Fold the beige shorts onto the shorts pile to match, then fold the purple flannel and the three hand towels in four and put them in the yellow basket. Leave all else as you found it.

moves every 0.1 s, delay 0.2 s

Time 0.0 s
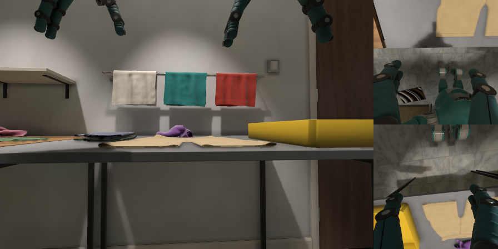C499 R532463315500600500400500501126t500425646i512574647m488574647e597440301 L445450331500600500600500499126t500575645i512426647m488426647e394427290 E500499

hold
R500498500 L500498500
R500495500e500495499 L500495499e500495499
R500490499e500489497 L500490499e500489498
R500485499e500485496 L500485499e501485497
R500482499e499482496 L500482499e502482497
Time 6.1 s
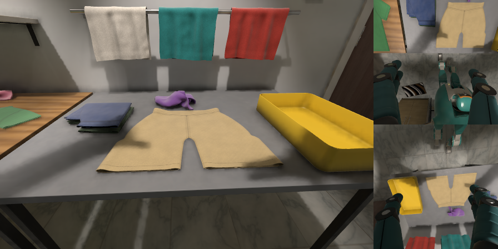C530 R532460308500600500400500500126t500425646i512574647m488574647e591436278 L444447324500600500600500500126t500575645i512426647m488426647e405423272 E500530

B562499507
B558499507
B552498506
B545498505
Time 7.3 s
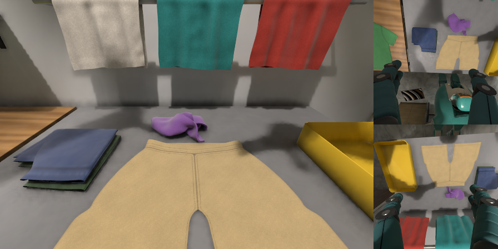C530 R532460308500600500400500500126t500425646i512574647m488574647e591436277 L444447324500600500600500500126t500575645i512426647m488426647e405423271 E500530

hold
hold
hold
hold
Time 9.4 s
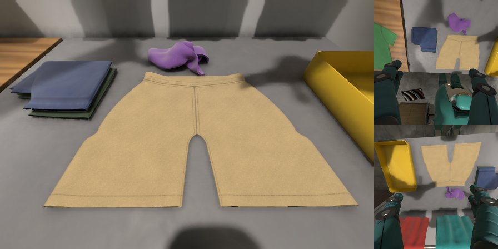C550 R532454311500600500400500500126t500426646i512574647m488574647e591430280 L445443326500600500600500499126t500575646i512427647m488427647e404417273 E500550

R501515509t500506502i500496502m500496502e503497496 L506538487t500494502i500505502m500505502e483508494
R501518510t500515503i500488503m500488503e503497497 L509543486t500485503i500512503m500512503e484512497
R501520511t500501499i500498499m500498499e502498498 L511545485t500498499i500503499m500503499e487513499
R501519511t500499498e501499499 L512543485i500500498m500500498
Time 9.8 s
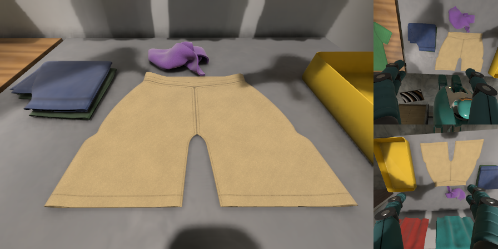C550 R532461314500600500400500500120t500432647i512569648m488569648e592428278 L447459321500600500600500499120t500568647i512431648m488431648e397418269 E500550

R501517510t500495497i500503497m500503497e501502500 L513540486t500505496i500497497m500497497
R501520509t500500498i500499498m500499498e501507503 L514541486t500500499i500501499m500501499
R501520509t500503499i500497499m500497499 L516538486t500497499i500504499m500504499
R501521509t500505500i500496500m500496500 L517537486t500494501i500504501m500504501
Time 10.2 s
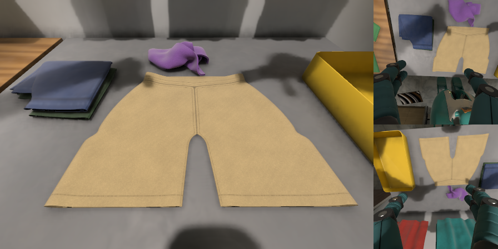C550 R533468318500600500400500500115t500434646i512566647m488566647e592428278 L452476315500600500600500499114t500566646i512435647m488435647e393424270 E500550

R501521509t500504500i500495500m500495500 L518535486t500481502i500513502m500513502
R500520509i500494500m500494500 L519533486t500497500i500505500m500505500
R501521509i500495500m500495500 L520531486
R501521508t500502500i500495500m500495500 L521529486t500505499i500501499m500501499e513506512
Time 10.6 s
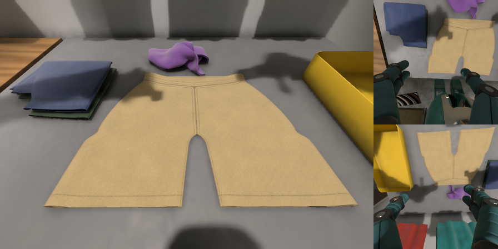C550 R533478323500600500400500500105t500439646i512561647m488561647e593432280 L461494308500600500600500500095t500555647i512443648m488443648e394428273 E500550

R501521509t500502500i500496500m500496500 L522527486t500501499i500502499m500502499e515505512
R501521509t500504500i500495500m500494500 L522525487t500498500i500504500m500504500e517507513
R500522509i500496500 L523523486t500495500i500504500m500504500
R500523508t500504499i500494500m500494500 L525522486t500495500i500505500m500505500
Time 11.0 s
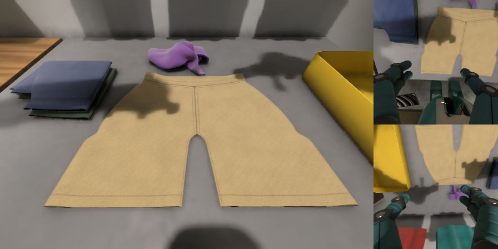C550 R533488327500600500400500500097t500441646i512555646m488555646e592437282 L470507302500600500600500499095t500558646i512446647m488446647e400432279 E500550

R500522508t500503500m500496500 L528520486
R501522509t500507500i500495500m500495500 L531519485t500497500i500505500m500505500
R501523509t500504500e498509504 L534517485t500497500
R501524508t500504500i500495500m500495500e498509503 L537516485t500494500i500505500m500505500
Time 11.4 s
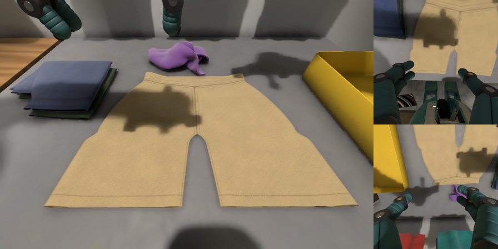C550 R533498331500600500400500500087t500445645i512549646m488549646e592442284 L482516295500600500600500499085t500553646i512451647m488451647e409435285 E500550

R501524508t500503500e498511504 L539515486t500497500
R501523509t500503500i500495500m500495500e497511504 L540514486t500497500i500505500m500505500e543506508
R500526509t500504500 L541515486t500497500
R499524508t500504500i500495500m500495500 L541513487i500505500m500505500
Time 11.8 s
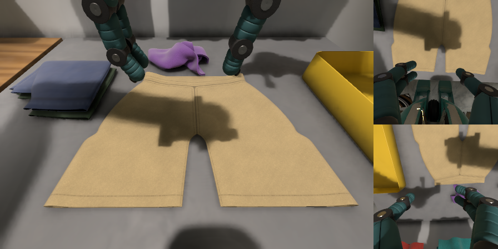C550 R534508335500600500400500500077t500450646i512545646m488545646e591446285 L498523289500600500600500500076t500549646i512455647m488455647e426439291 E500550

R500526507t500504500 L541514487t500496500
R499526507t500507500i500495500m500495500 L541514488t500493500i500505500m500505500
R499527506t500505500 L541515488t500494499i500505499m500505499
R500528506t500505500i500495500m500495500 L540517489t500484498i500513498m500513498
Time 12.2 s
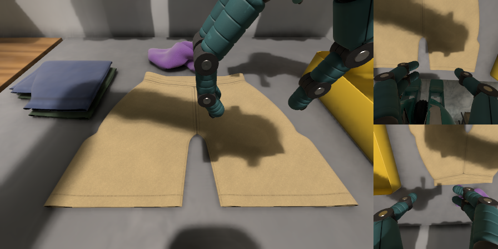C550 R534520338500600500400500500068t500455646i512540646m488540646e588453287 L517530283500600500600500499068t500545646i512460647m488460647e446443293 E500550

R500529505t500505500 L539519490t500495500i500503500m500503500
R499530504t500505500i500495500m500496500e495513502 L537521491t500495501i500502501m500502501
R499532503t500505500i500497500 L535522492t500500501
R499533503t500505500i500496500m500496500 L534523493t500499500
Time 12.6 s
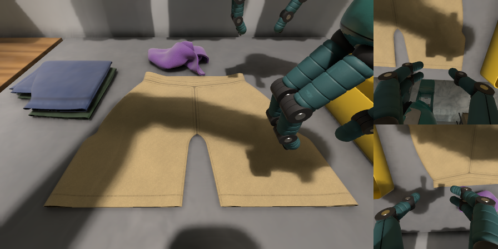C550 R533532340500600500400500500057t500461646i512536646m488535646e586460289 L535538278500600500600500500049t500534645i512468646m488468646e464451290 E500550

R499532502t500516497i500488498m500487498 L531522494t500494498i500505499m500505499
R500528502t500504500i500497500m500497500 L526519495t500498500i500502500m500502500
R500521501t500511498i500492499m500492499 L519514497t500493499i500505499m500505499
R500515500t500495501i500504501m500504501 L513510498t500501500i500500501m500500501
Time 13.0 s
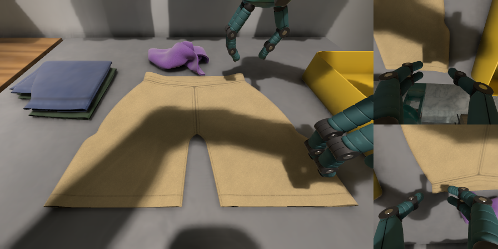C550 R533547342500600500400500500039t500472645i512528646m488528646e583468290 L549548275500600500600500499046t500532645i512469646m488469646e479461284 E500550

R499507501 L507505499t500501500
Rm500505501 Li500499500m500499500
R500500500 Lt500502501
hold
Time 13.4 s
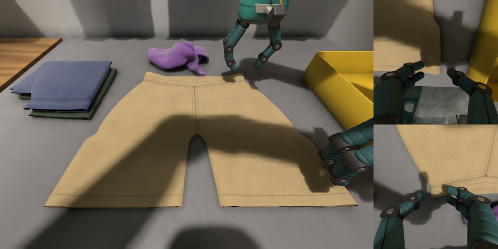C550 R533552342500600500400500500042t500470645i512529646m488529646e582472290 L554551274500600500600500499044t500531645i512469647m488469647e485465280 E500550

L500500500
R500501500 L500502500
R500503500 L500504500
R500506500 L499506500
R499507499 L499508500
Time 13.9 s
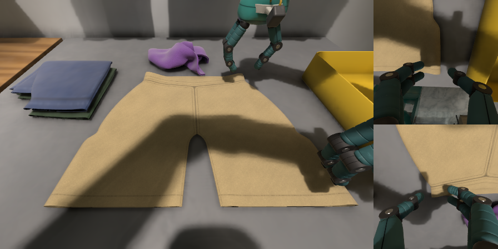C550 R533552342500600500400500500045t500469645i512531646m488531647e582472290 L554552274500600500600500500046t500532646i512470646m488470646e485465280 E500550

R499509499 L499510501
R499510499 L498512501
R499509499 L499511501
R499508499 L499509501
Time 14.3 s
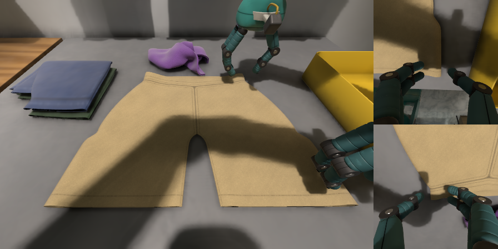C550 R533555342500600500400500500045t500469645i512531646m488531647e582474290 L554555274500600500600500499046t500532646i512470646m488470646e485467280 E500550

R499506500 L499507500
R500504500 L499505500
R500502500 L500502500501500500500
hold
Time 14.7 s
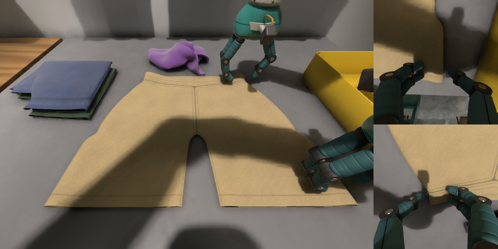C550 R532559341500600500400500500045t500469645i512531646m488531647e581476290 L553559275500600500600500499046t500532646i512470646m488470646e485470280 E500550

hold
hold
R500501500
R500502500 L500501500
R500502500 L500503500
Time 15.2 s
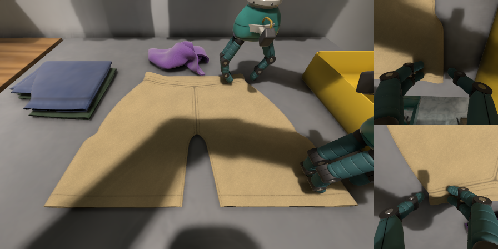C550 R532560341500600500400500500045t500469645i512531646m488531647e581476290 L553560274500600501600500499046t500532646i512470646m488470646e485470280 E500550

R500503500 L500503500
R500503500 L500502500
R500503500 L500502500
R500503500 L500503501
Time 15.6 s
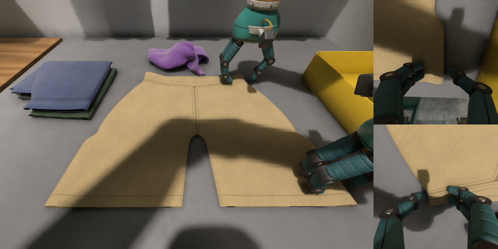C550 R532561341500600500400500500045t500469645i512531646m488531647e580477290 L553561274500600501600500499046t500532646i512470646m488470646e485471279 E500550

R500503500 L500503501
R500503500
Lm500499501
L500502500i500499501
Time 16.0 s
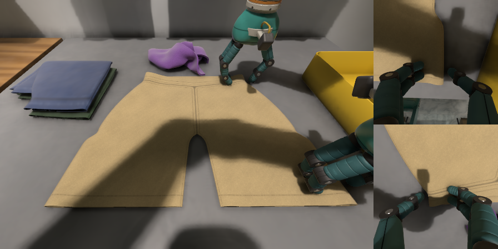C550 R532561341500600500400500500045t500469645i512531646m488531647e580478290 L553562275500600501600500499046t500532646i512470646m488470646e485471279 E500550

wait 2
Rt500503500i500498500m500498500 Lt500496499i500502500m500502500
Rt500514497i500490498m500490498 Lt500485496i500511498m500511498
Rt500505500i500497500m500496500 Lt500494499i500504500m500504500
Rt500515495i500487497m500487497 Lt500485496i500513497m500513497
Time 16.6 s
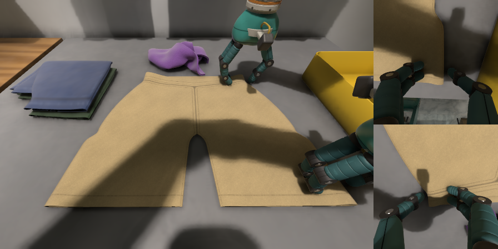C550 R532561342499600500400499500043t500470645i512529646m488530646e580478290 L553562275500600501600500499044t500531645i512470646m488470646e486471279 E500550

R501502500t500499501i500501501m500501501 L500501500t500503502i500499501m500499501
Rt500512497i500491499m500491499 Lt500493499i500507499m500506499
R501502500t500518493i500486496m500486496 L500501500t500486495i500511497m500511497
Rt500515495i500489497m500489497 L500502500t500488496i500509498m500509498
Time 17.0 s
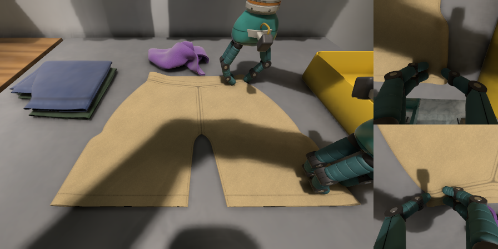C550 R532562341500600500400500500024t500480643i512521645m488521645e580478290 L553562275500600501600500499025t500520644i512478645m488478645e486471279 E500550

Rt500505499i500494499m500494499 Lt500495499i500505500m500505500
Rt500497503i500500502m500500502 L500501500t500503503
R500502500t500495504i500502503m500502503 L500502500t500504503i500499502m500498502
Rt500495503i500503502 Lt500503503i500498502
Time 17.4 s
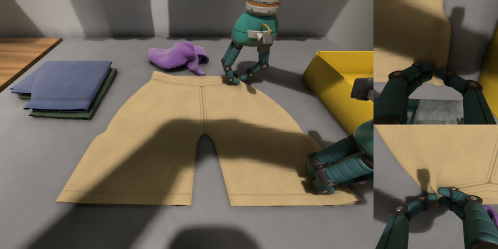C550 R532562341500600500400500500003t500492640i512512643m488513643e580478290 L553562274500600501600500499007t500510641i512486644m488486644e485472279 E500550

Rt500496503 Lt500503502m500498502
R501504500m500503502
Rt500497502 Li500497501m500497501
Rt500494502i500505502m500505502 Lt500505501i500495501m500496501
R500503500t500490502i500507502m500507502 Lt500507502i500494502m500494502
Rt500489502i500508502m500508502 L500502501t500508502i500493502m500493502
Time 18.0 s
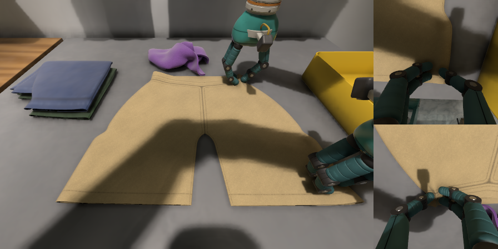C550 R532562342500600500400500500007t500489643i512513645m488513645e580478290 L553562275500600501600500499011t500514644i512486645m488486645e486472279 E500550

R500503500t500490502i500508502m500508502 Lt500508501i500493502m500493502
Rt500492502i500507502m500508502 Lt500507501i500493502m500493502
R501503499t500493502i500507502m500507502 L499502500t500506501i500492502m500492502
R501502499t500493502m500507502 Lt500506501i500492502
